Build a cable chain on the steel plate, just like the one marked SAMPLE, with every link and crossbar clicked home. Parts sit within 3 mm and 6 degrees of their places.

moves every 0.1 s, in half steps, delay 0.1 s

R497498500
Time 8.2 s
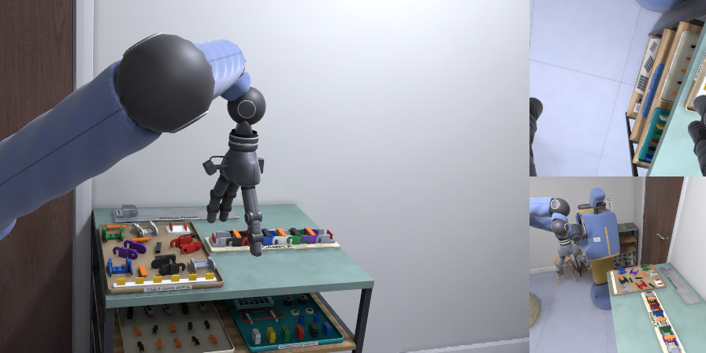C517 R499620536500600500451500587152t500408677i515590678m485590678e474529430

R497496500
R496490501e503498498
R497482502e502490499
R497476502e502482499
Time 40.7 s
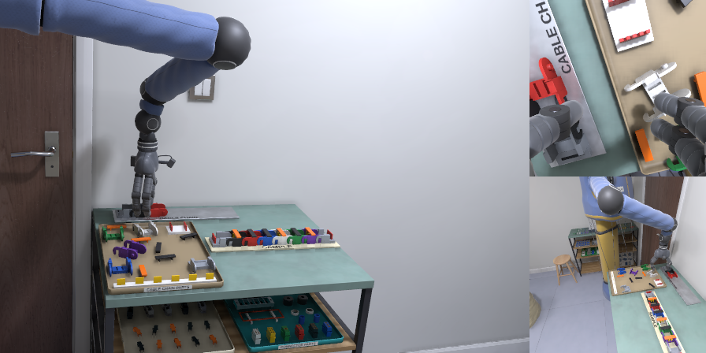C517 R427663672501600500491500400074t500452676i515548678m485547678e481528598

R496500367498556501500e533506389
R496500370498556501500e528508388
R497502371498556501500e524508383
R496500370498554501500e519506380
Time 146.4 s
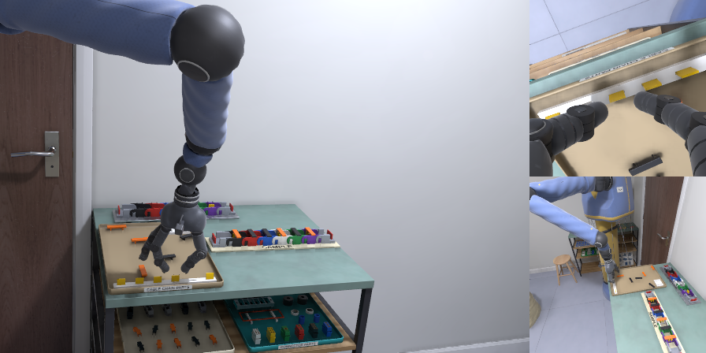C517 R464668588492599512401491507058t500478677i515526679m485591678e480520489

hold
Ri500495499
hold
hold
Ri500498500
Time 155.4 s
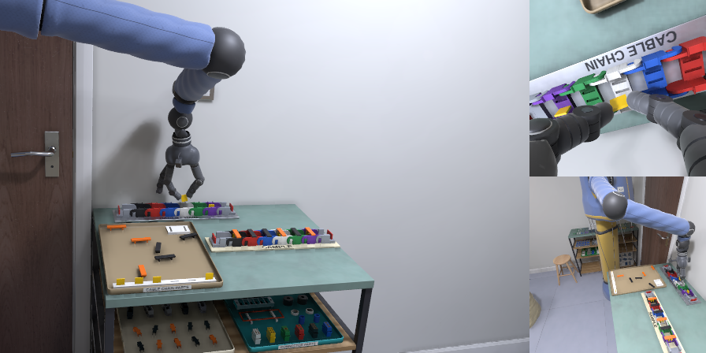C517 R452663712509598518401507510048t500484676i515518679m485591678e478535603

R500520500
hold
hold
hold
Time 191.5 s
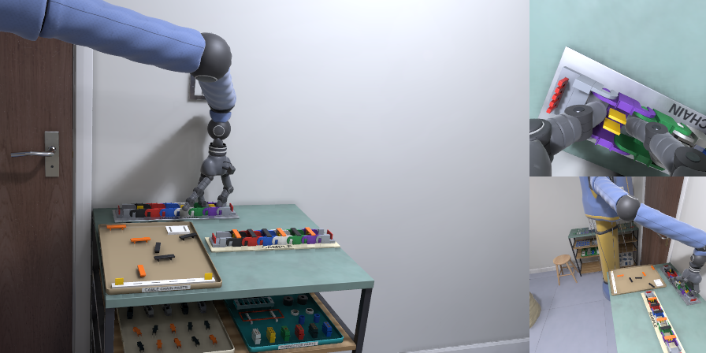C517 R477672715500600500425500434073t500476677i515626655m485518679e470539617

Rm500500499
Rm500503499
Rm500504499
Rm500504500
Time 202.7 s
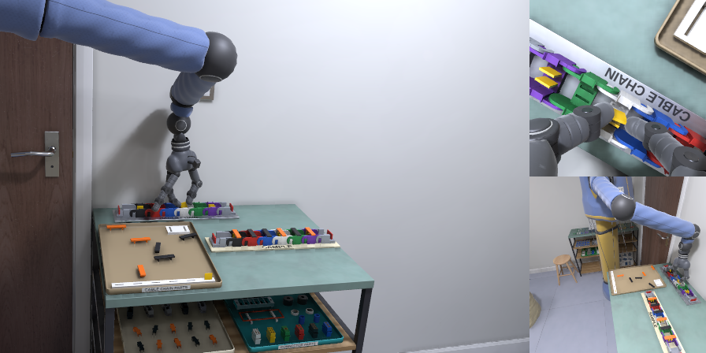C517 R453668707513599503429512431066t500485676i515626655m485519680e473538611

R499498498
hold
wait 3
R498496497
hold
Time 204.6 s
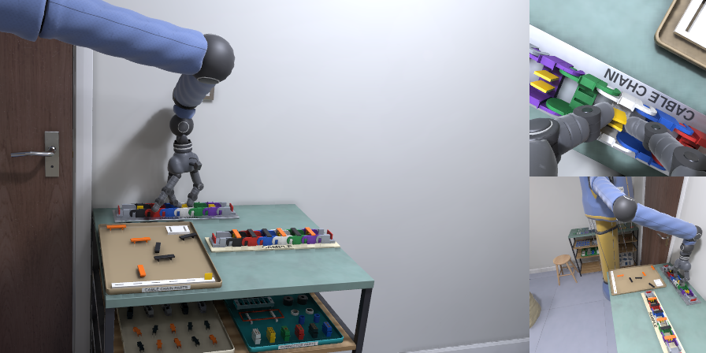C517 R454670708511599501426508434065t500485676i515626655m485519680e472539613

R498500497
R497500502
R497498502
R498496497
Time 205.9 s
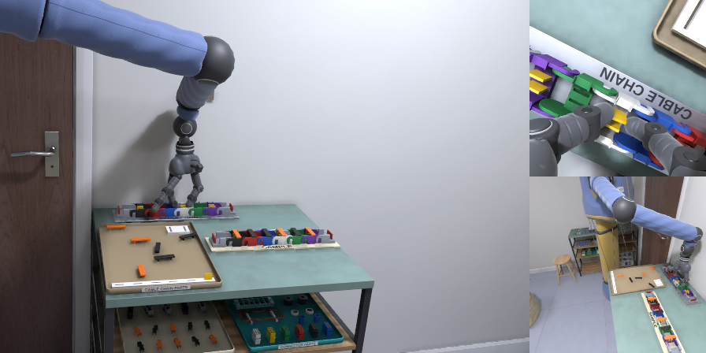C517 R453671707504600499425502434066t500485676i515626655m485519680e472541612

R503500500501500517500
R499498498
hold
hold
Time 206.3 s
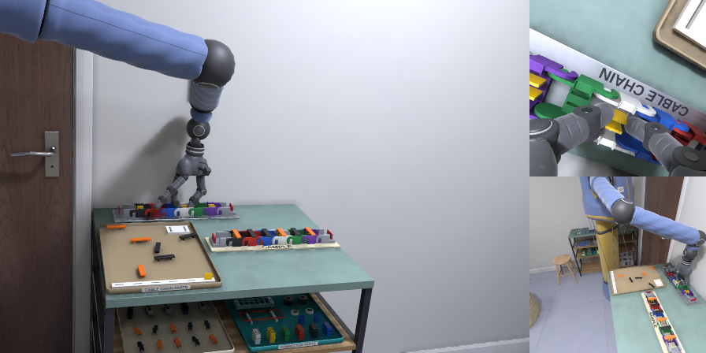C517 R454672708491600498426492434066t500485676i515626655m485519680e472542611

hold
R499496498
hold
hold
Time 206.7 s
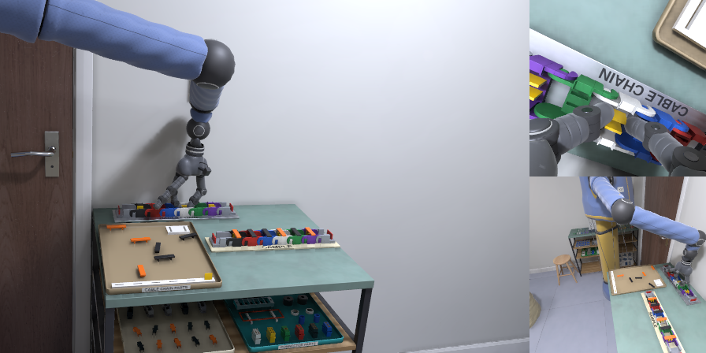C517 R455672708492600498426492434066t500485676i515626655m485519680e473542610

hold
Rt500494499m500504500
Rt500495498m500506500
Rt500495498m500506500
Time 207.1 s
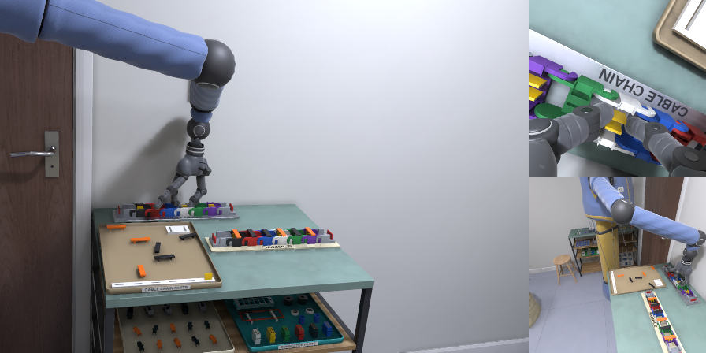C517 R455672707491600498426492434067t500483676i515626655m485519680e473542610

Rt500496500m500503500
R498498497t500498501m500500501
Rt500500502m500498500
Rm500496500
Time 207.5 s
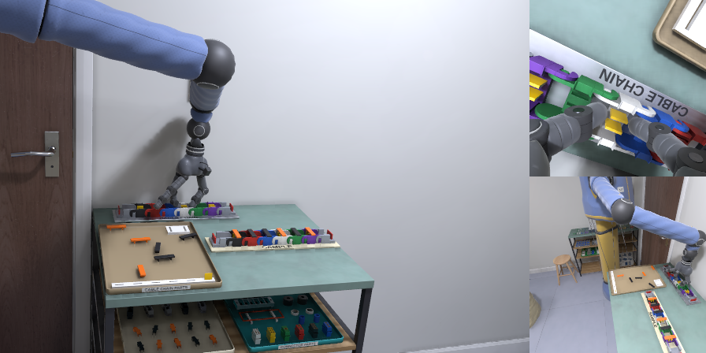C517 R455672707491600498426492434074t500478675i515626655m485523680e473542610

Rm500495500
hold
hold
R497496500m500501500
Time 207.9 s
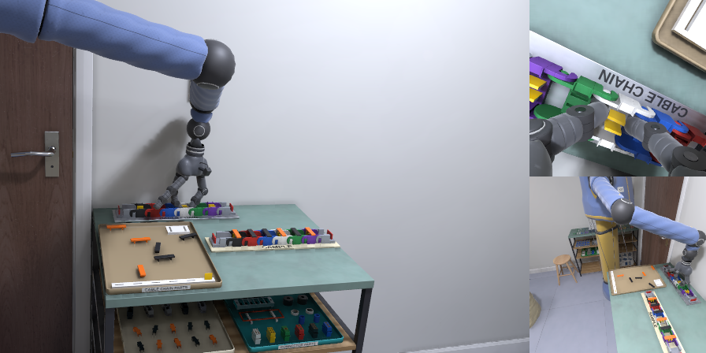C517 R455672707491600498426492434071t500478676i515626655m485518680e473542610

Rm500504500
Rm500505499
hold
Rm500505500
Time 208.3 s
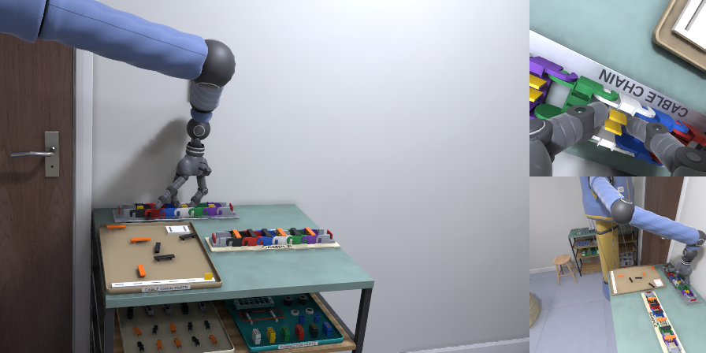C517 R455672707492600498426492434073t500478676i515626655m485521679e473542610

hold
Rm500504502
R497494500m500502503
R497490500m500500503
R497486500m500499502
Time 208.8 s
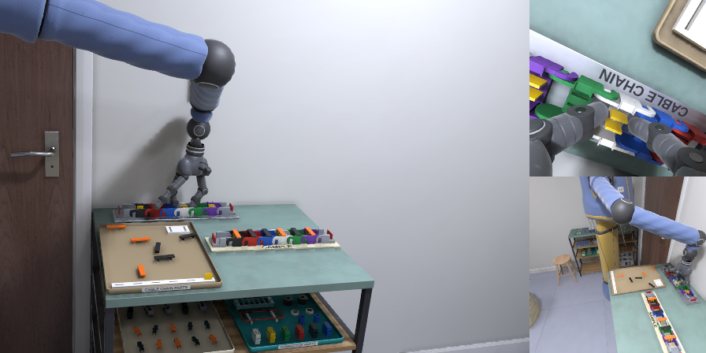C517 R455672708492600498426492434074t500478676i515626655m485523680e473542610

R499480498m500496500
R498474497m500498498
R499468496499502498500m500500497
R500468487499510498500m500502497
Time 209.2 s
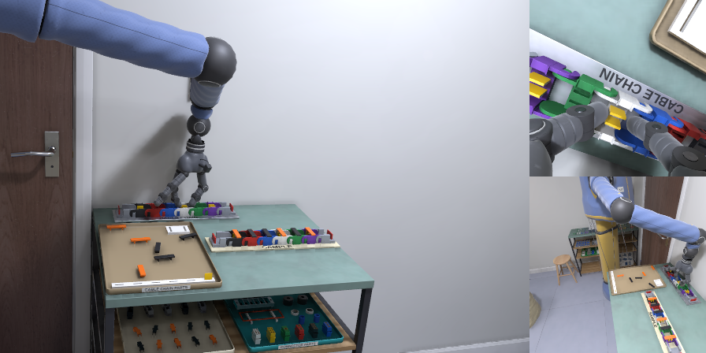C517 R455668707492600498426492434073t500478676i515626655m485521681e474540609

R504474472500524500500
R510484447500540500500
R516490425500558500500e534508419
R520494411500570500500e536510402
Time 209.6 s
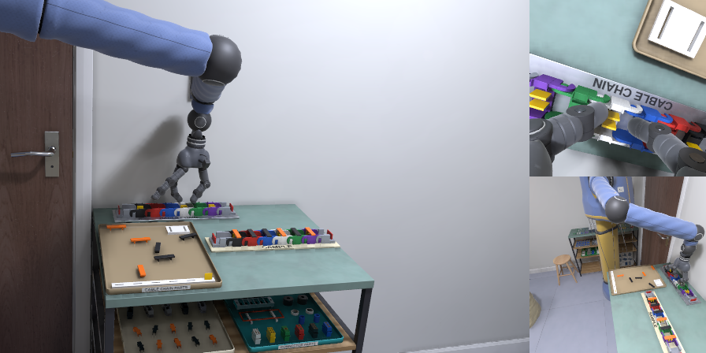C517 R456664701492600499416493447073t500478676i515626655m485522679e478539602

R525498401500578500500e535514390
R524498396500580500500e531514386
R524496396500582500500e527510387
R522498400498582501500
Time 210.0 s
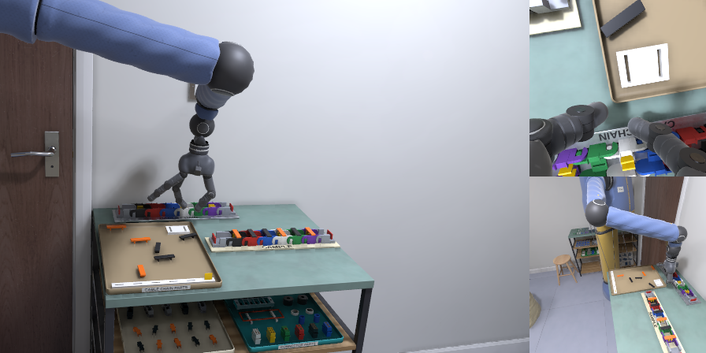C517 R461663682494600504400494498073t500478676i515626655m485522679e485541579

R521500399498582501500
R521498399498582501500
R522500397497582500500
R521498399497582500500e504492404
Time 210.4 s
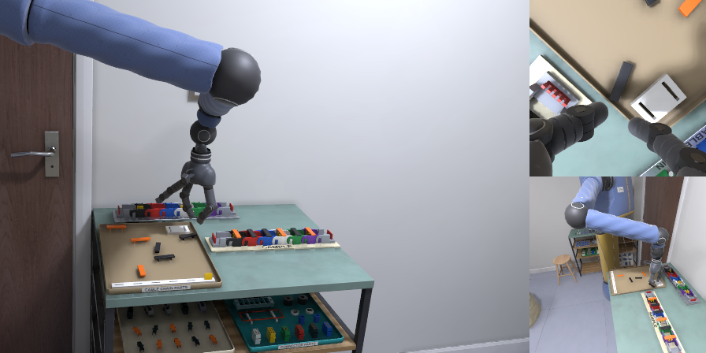C517 R467663660497600506417494555073t500478676i515626655m485522679e489542555

R521500399498582501500e502486403
R521498399500582500500e499484403
R521498399498580501500e496484405
R521498396498580501500e492482408
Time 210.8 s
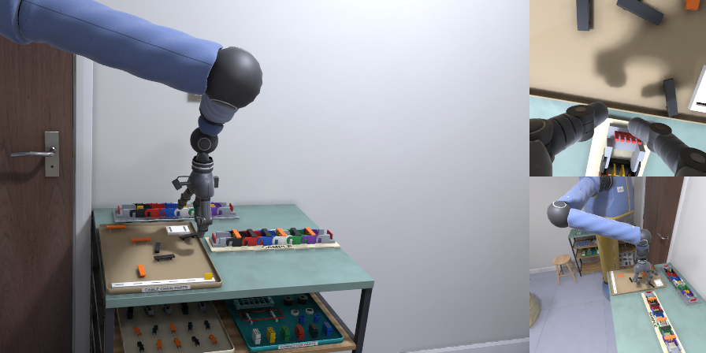C517 R472664639501600506463494593073t500478676i515626655m485522679e489539534

R524498396498582501500e491476409
R524498396498582501500
R527498397498582501500
R524498399498578501500
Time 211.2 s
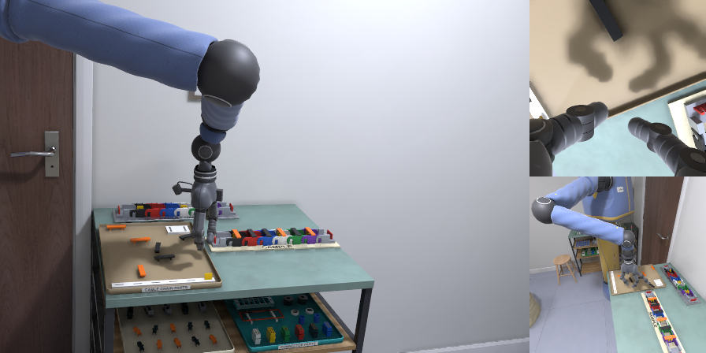C517 R477664617503600504522495597074t500478676i515626655m485522679e487534515

R518496405498574501500
R513500425498560501500
R510506447500544500500
R506516468500526500500
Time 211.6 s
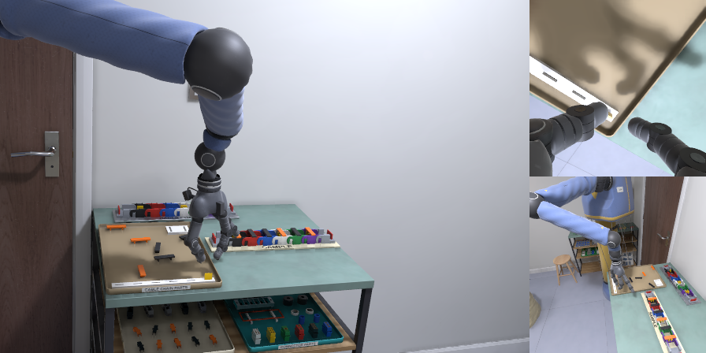C517 R482664598504600502568496573074t500478676i515626655m485522679e484529500

R502520486500512500500
R499516496
R497506500
hold
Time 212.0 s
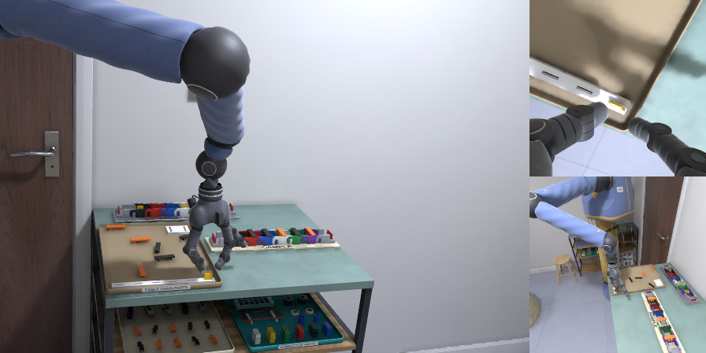C517 R483668594504600501577496564074t500478676i515626655m485522679e483529498

hold
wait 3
R496496501
hold
hold
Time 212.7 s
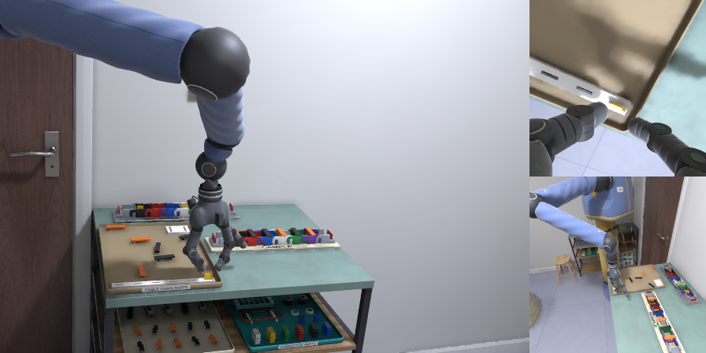C517 R483668594504600501576496565074t500478676i515626655m485522679e483529498

hold
Rm500498499
hold
hold
Rm500499500
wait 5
R497498502494500499500
R496500505488500497500
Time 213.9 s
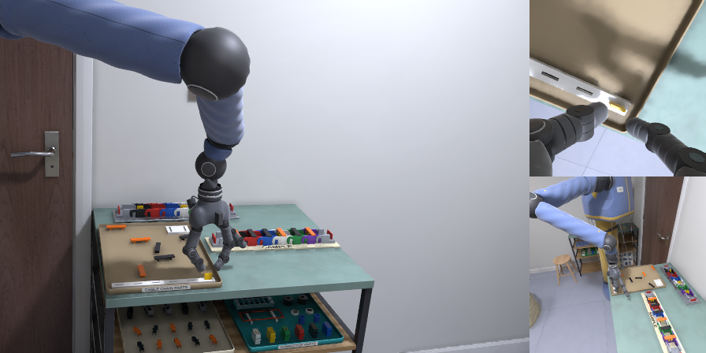C517 R483668594504600501576496565072t500478676i515626655m485520678e483529498

R494510509484500495500
R494520509482500493500
R495524506486500495500
R497520502
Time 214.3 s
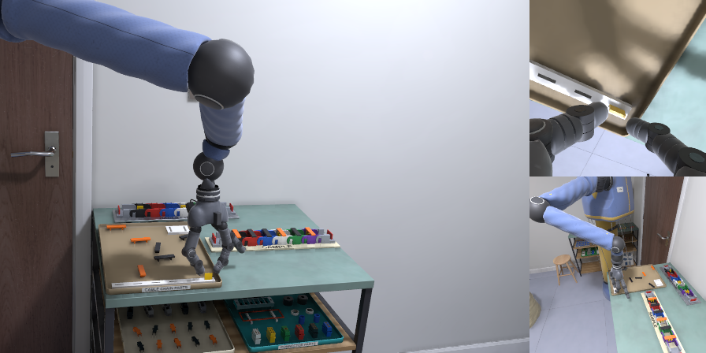C517 R482672595507599490576501565072t500478676i515626655m485520678e485534507

R496512498498500497500
hold
hold
Rt500499501
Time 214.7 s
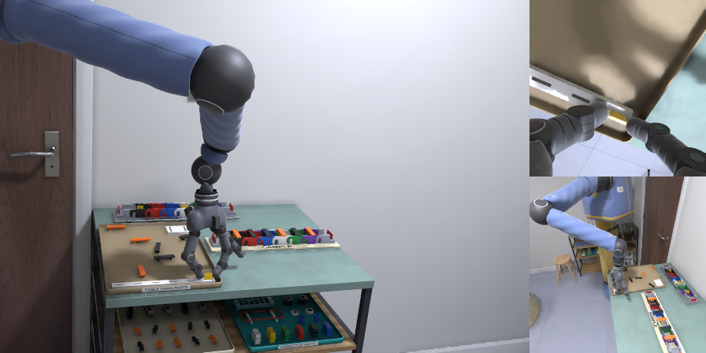C517 R482674595508599489576501565072t500479676i515626655m485520678e486537510

Rt500498501
hold
Rt500498501
R497498500
hold
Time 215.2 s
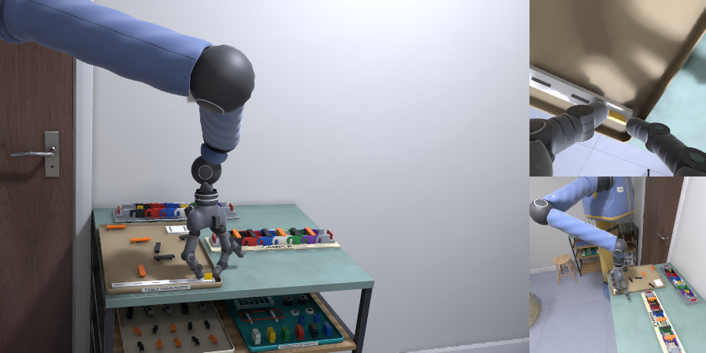C517 R482674595508599488576501565073t500478677i515626655m485520678e486537511

hold
Rt500499500
hold
hold
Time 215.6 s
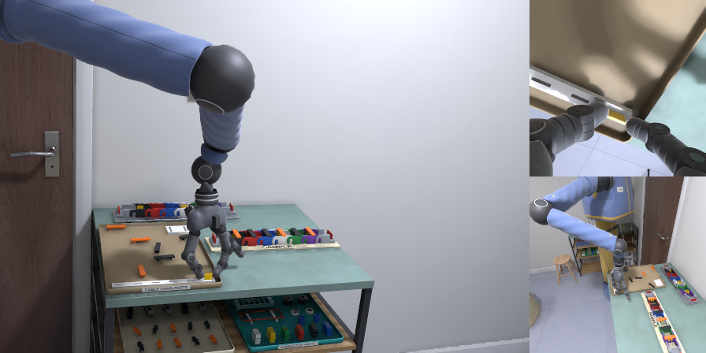C517 R482674595508599488576501565073t500478677i515626655m485520678e486537511

Rt500507500m500495500
Rt500505501
R497498500500500500500t500504502m500495500
Rt500505501m500494500
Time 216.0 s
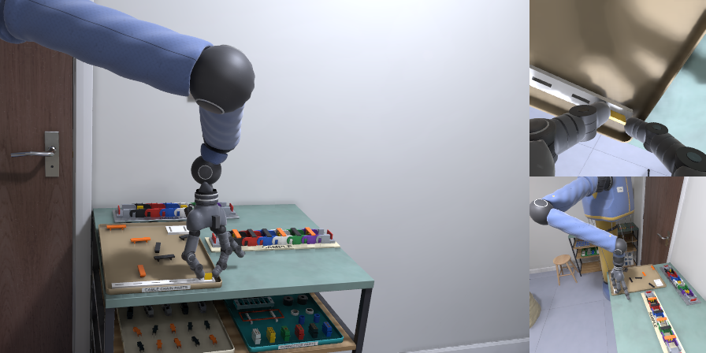C517 R482674595508599488576501565069t500481677i515626655m485518678e486537511

Rt500507500
Rt500508498m500493499
Rt500509496m500491497
Rt500505496m500490496
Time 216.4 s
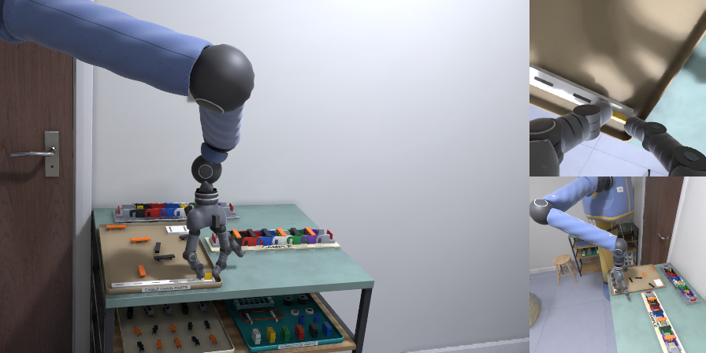C517 R482673595508599488576502565067t500483679i515626655m485518680e486537511

Rt500503497
Rt500503497
Rt500505497m500490496
Rt500507497
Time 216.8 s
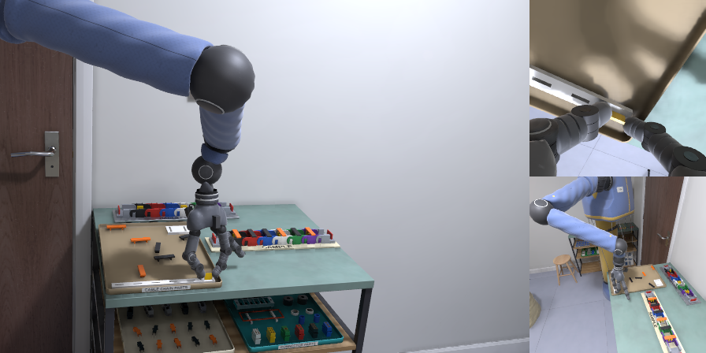C517 R482674595508599488576502565067t500482677i515626655m485517679e486537511

Rt500509497m500490496
R497494500t500510497
R497488500e503488500
R497482502e503488500
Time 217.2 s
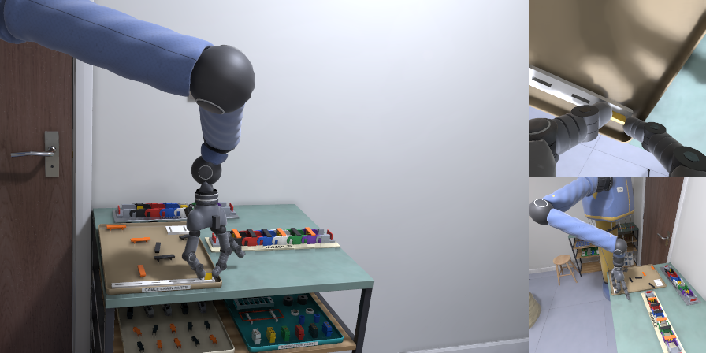C517 R482674595508599488576502565066t500483676i515626655m485517679e486537511

R495478504
R496474501
R497466500
R494454502500496500500
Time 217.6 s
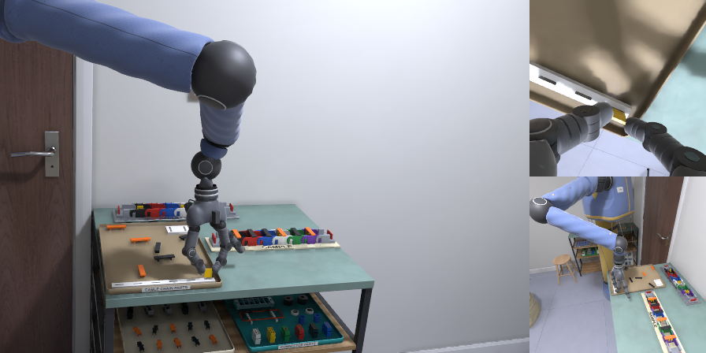C517 R482670596508599488576501565066t500484676i515626655m485518679e486535510

R489448508501488502500
R479460526500472503500
R468480550500456503500
R455494570501440504500
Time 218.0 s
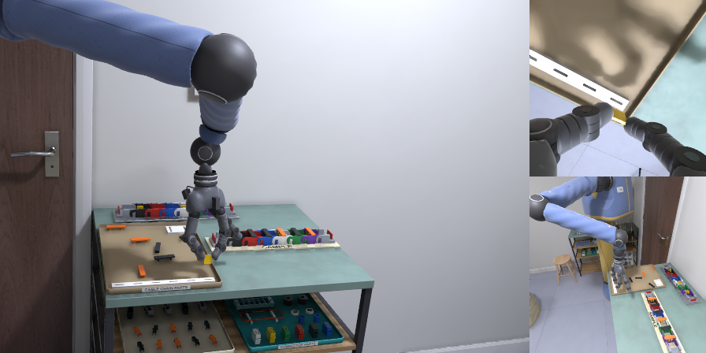C517 R480661598508599490569502572066t500484676i515626655m485518679e486532509

R446498581499428506500
R441496588499422506500e510522576
R439494592499420506500
R441494591498418507500
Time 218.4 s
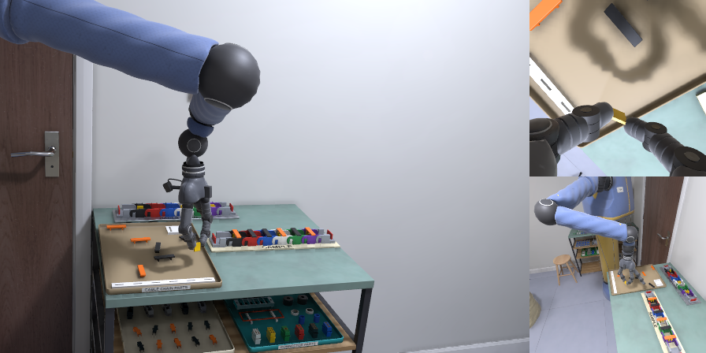C517 R470661615508599494526504596066t500484676i515626655m485518679e488537523

R440498589496418505500
R442498592496420505500
R445498592496420505500e497516598
R444498591495418504500
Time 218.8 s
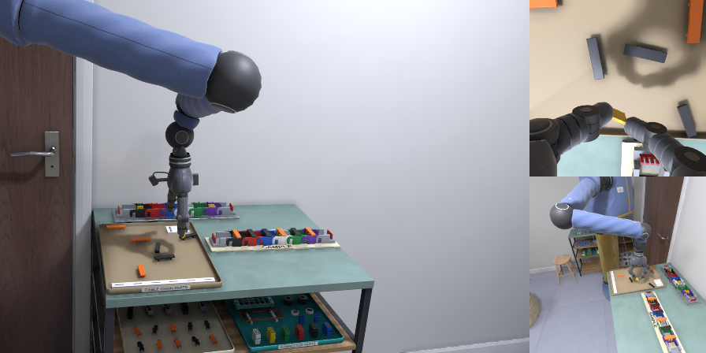C517 R458661634507600496468506594066t500484676i515626655m485518679e489543542

R442496592494418502500
R440500589494418502500
R442498585494418502500
R442498585494418499500e477506605
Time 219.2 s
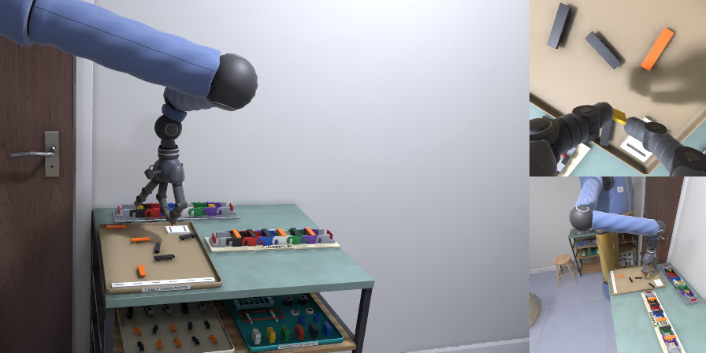C517 R447661653506600496420507559066t500484676i515626655m485518679e487546565

R441496588494420499500e473504609
R441496588495420496500e469502607
R444496585495420496500e466500601
R443494586496418495500e462496599
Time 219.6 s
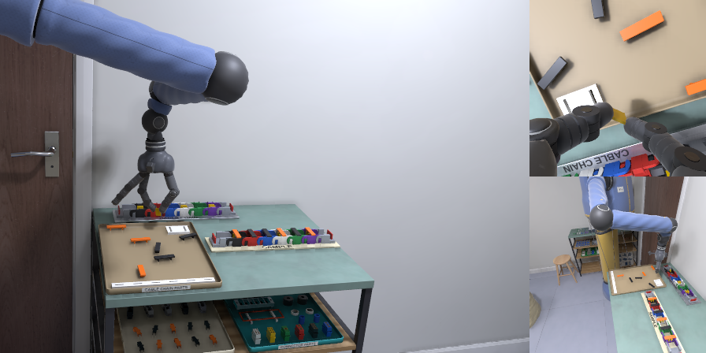C517 R435661672509600496400509504066t500484676i515626655m485518679e481547588

R443494586496420495500e460492596
R445496577496430495500e462470595
R452500562498442494500e469448584
R467512543500458497500e476450564
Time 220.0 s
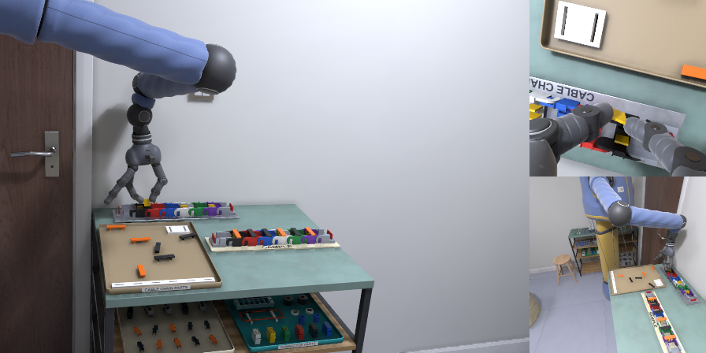C517 R424661689513599498414511449066t500484676i515626655m485518679e473543609

R480524523502474499500e483468541
R492528509e490482523
R497524500500498500500e494492512
R499512498e496500505
